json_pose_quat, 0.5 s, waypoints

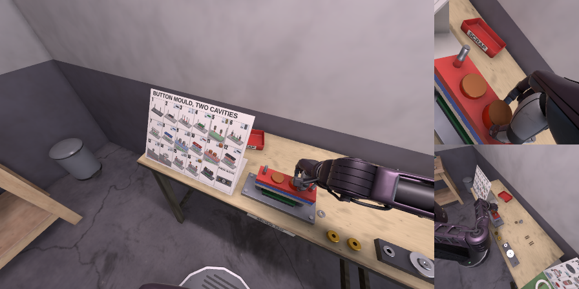R 461 -83 132, 0 0 -100, 96 29 0, 22, tips 13 15 104, 13 62 105, 5 37 53, -8 34 48, -18 34 43. Base. Camera 124 32 562, 63 30 -72, 43 -90 0
{"arm": {"position": [0.461, -0.083, 0.132], "rotation": [0.000, 0.597, 0.802, 0.000], "gripper": 0.022, "thumb": [0.013, 0.015, 0.104], "index": [0.013, 0.062, 0.105], "middle": [0.005, 0.037, 0.053], "ring": [-0.008, 0.034, 0.048], "little": [-0.018, 0.034, 0.043]}, "base": [0.000, 0.000, 0.000]}

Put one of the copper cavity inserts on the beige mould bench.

{"arm": {"position": [0.461, -0.082, 0.147], "rotation": [0.001, 0.596, 0.803, 0.000], "gripper": 0.007, "thumb": [0.013, 0.031, 0.101], "index": [0.014, 0.047, 0.101], "middle": [0.005, 0.038, 0.052], "ring": [-0.008, 0.034, 0.047]}}
